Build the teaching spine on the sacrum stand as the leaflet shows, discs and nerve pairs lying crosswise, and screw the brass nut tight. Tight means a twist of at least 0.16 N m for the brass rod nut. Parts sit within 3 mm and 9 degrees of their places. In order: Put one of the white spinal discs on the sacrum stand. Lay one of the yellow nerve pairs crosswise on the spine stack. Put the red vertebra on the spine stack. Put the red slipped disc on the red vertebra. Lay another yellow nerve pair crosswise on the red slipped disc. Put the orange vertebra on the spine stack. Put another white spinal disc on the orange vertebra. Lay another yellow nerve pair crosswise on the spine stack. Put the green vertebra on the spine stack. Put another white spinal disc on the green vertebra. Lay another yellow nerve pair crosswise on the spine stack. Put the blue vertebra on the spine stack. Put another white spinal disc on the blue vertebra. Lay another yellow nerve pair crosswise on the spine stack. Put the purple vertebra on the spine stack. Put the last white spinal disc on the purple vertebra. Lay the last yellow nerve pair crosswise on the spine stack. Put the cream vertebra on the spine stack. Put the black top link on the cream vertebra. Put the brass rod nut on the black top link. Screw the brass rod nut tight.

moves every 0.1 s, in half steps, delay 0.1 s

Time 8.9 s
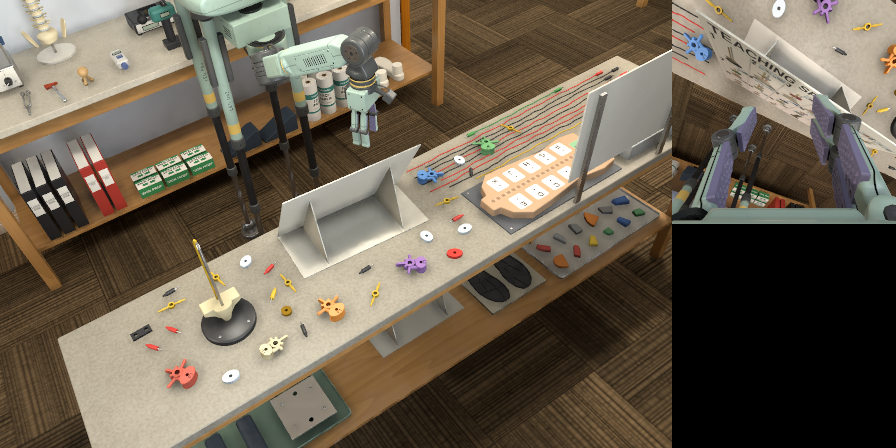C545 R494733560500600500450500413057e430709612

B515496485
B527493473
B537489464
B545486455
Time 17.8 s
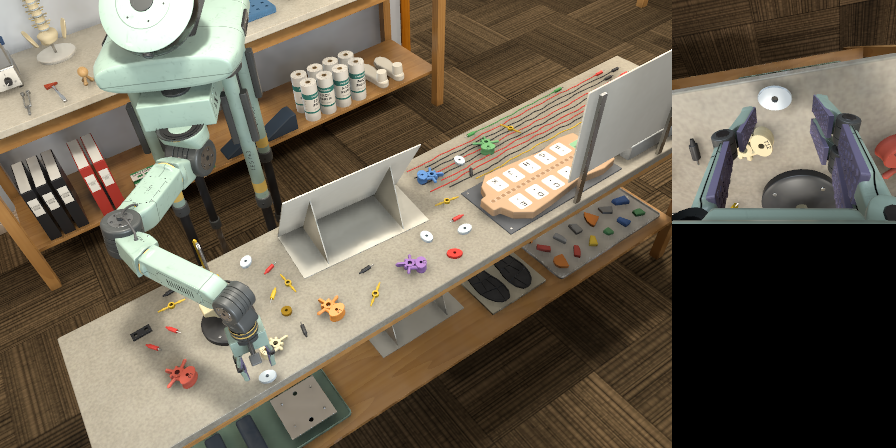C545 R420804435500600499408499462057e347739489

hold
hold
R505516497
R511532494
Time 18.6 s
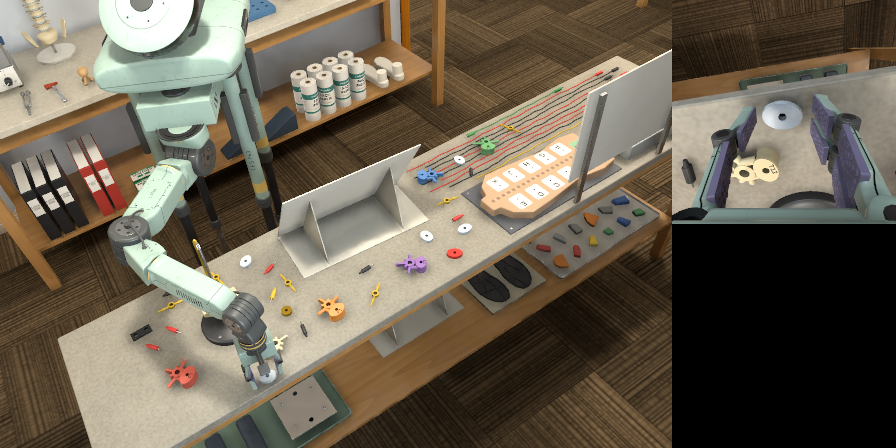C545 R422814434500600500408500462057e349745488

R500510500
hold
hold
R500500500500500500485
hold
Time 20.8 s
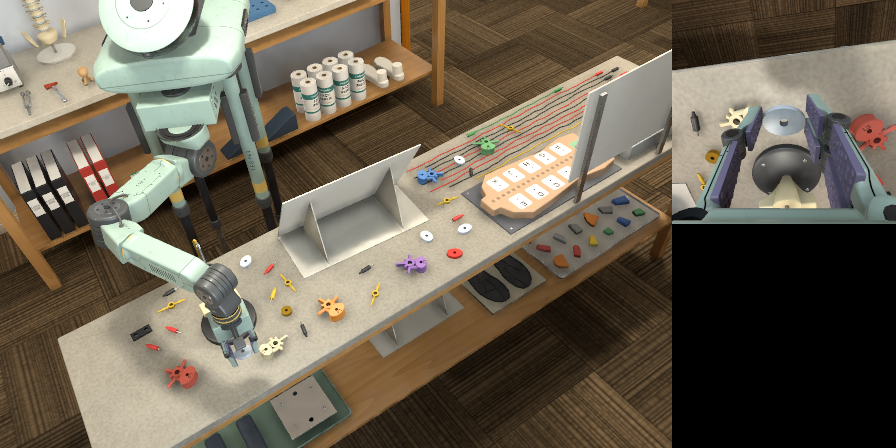C545 R409786438500600499409500458044e337730494

R433406520500492502500
R435406519500492500500
R433406520502492500500
R433408520502494502500
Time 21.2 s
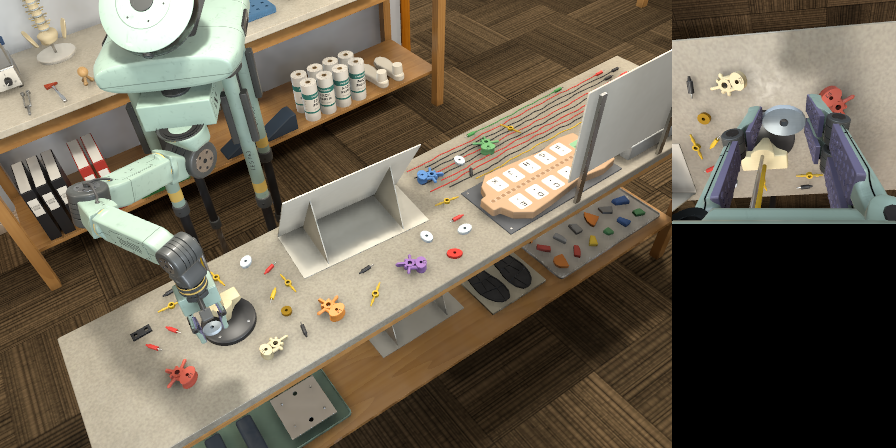C545 R395766443500600499412500453044e327720502

R435406519502494502500
R435406519502492500500e474470532
R435408519502492500500
R436412517500494502500
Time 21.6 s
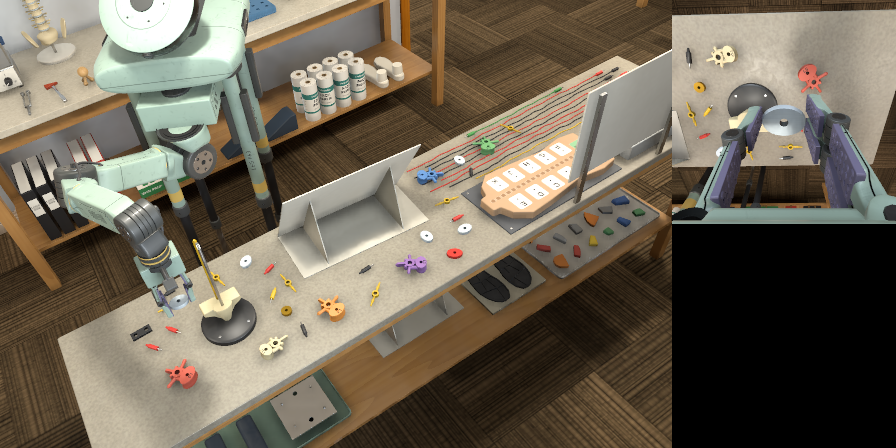C545 R380745447501600499414500448044e321713509

R446420515500494502500
R456436513
R471460508502498500500
R484480503500498500500
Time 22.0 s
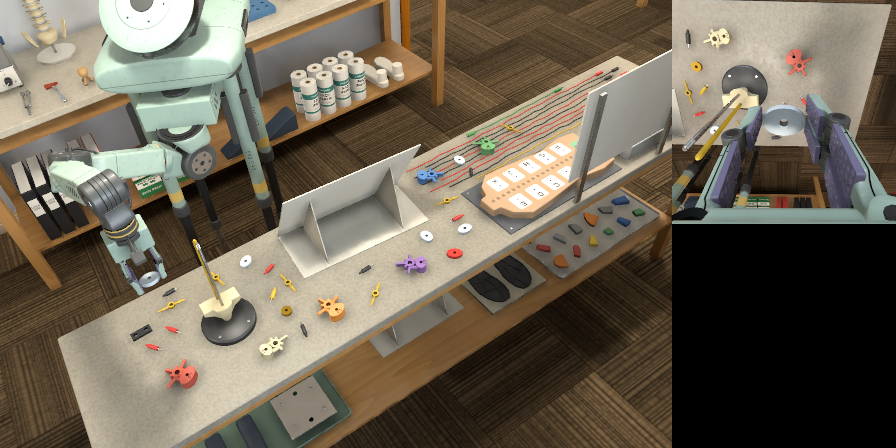C545 R371731450501600500416500446044e319707514

R494494501500498502500
hold
hold
B499501500
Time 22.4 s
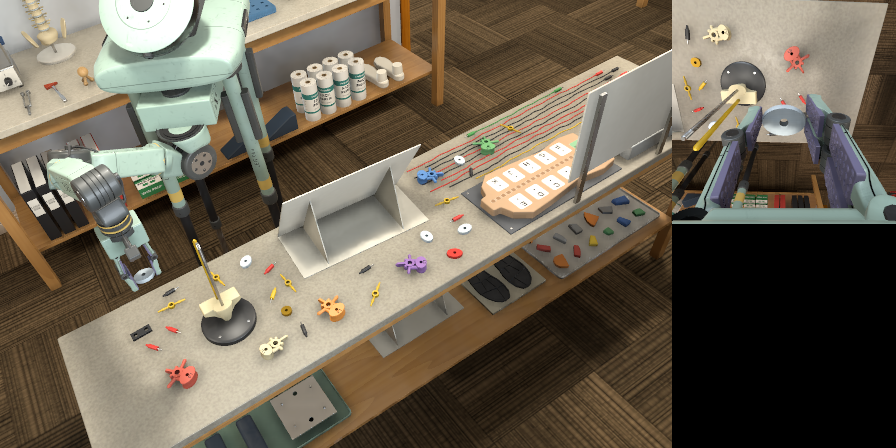C545 R370731450500600500417500445044e319707515

B496505500
B490512500
R502498502 B483519500
B476527500
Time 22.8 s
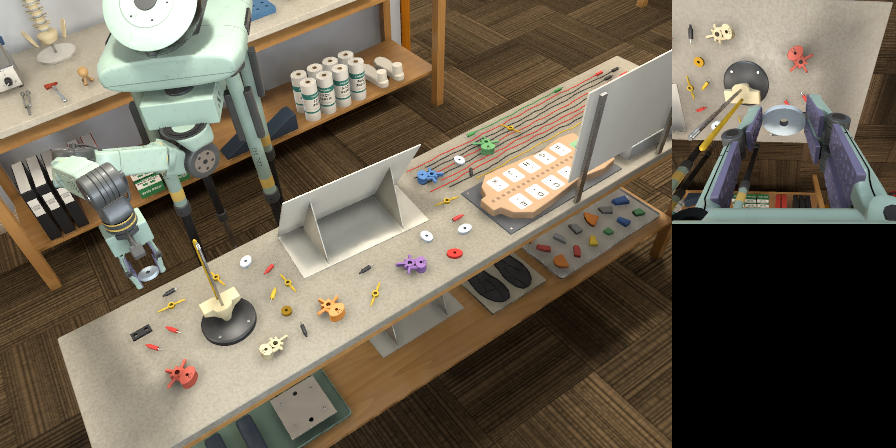C545 R374731454500600500416500445044e323707519

B471533500
B468536500
B467538500
B468537500
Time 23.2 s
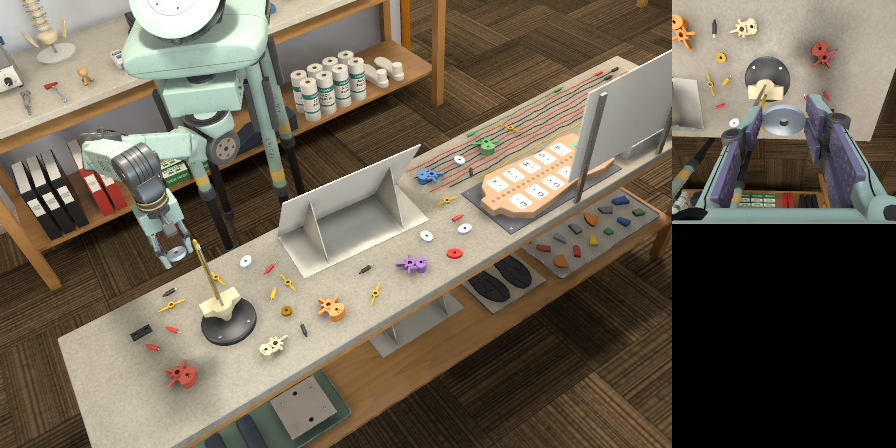C545 R389730469500600500417500445044e338707533

B470534500
B473530500
B479524499
B485517499
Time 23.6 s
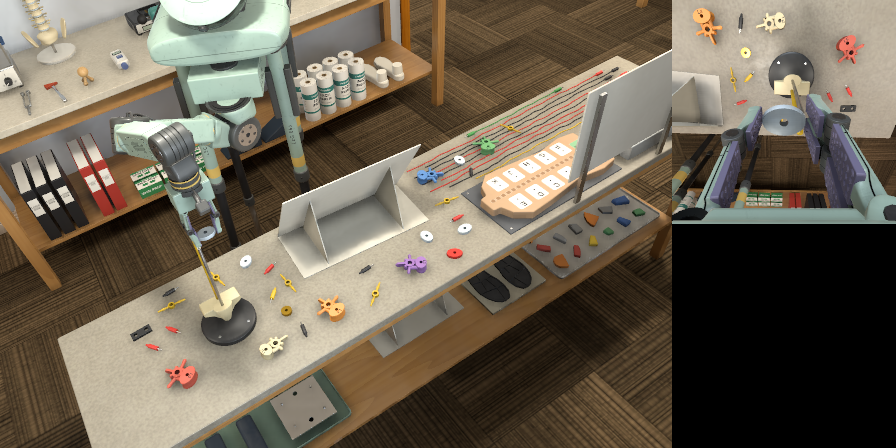C545 R402730481500600499416499445044e350707545

B493508500
hold
hold
hold
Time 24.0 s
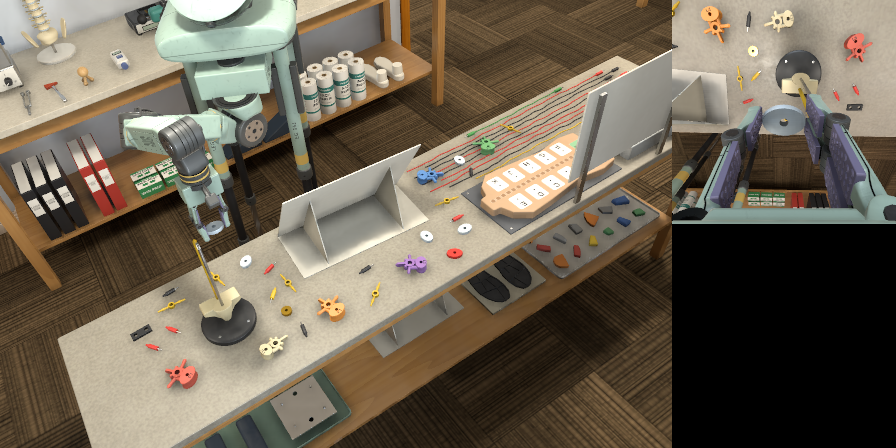C545 R403731482500600500416500445044e352707547

hold
hold
hold
hold
R502506498
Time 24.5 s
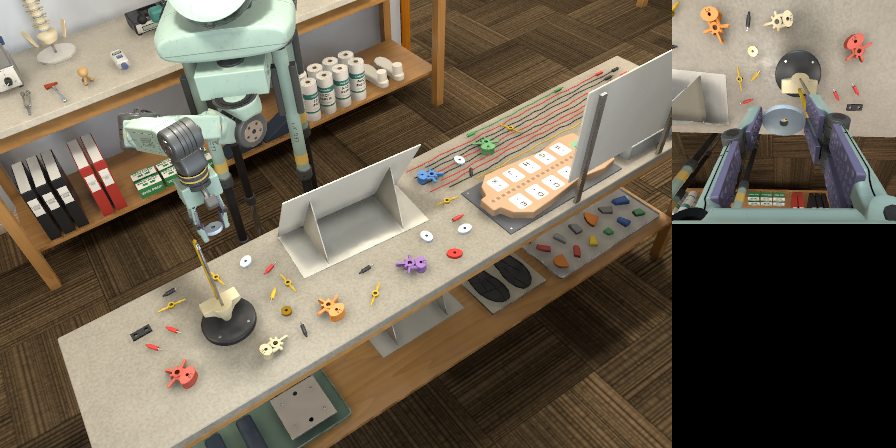C545 R404730482500600500416500445044e352707547

R501514496
R501516496
R501512496
hold
